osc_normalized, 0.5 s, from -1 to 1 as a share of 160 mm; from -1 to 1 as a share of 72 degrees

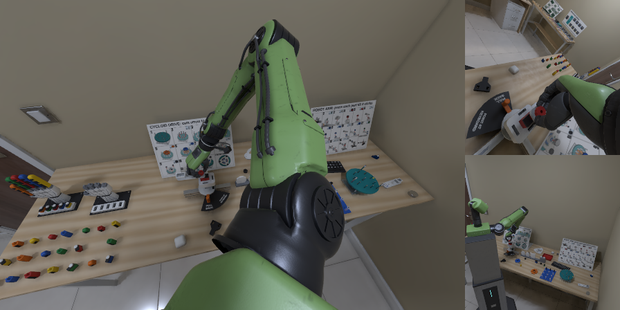R 407 -312 194, 5 -10 -99, 41 91 -7, 18, tips 15 30 124, 24 63 126, 6 63 125, -10 40 64. Base. Head -58 50. Camera 91 -66 757, 34 -54 -77, -85 -53 0

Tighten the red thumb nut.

[-0.001, -0.006, 0.000, 0.133, 0.043, -0.371, 0.96, 0.003, -0.006, 0.002, -0.004, -0.007, 0.001, 0.000, 0.000, 0.000, 0.000, 0.000, -0.021, 0.000, 0.000, 0.000, 0.000, 0.000]
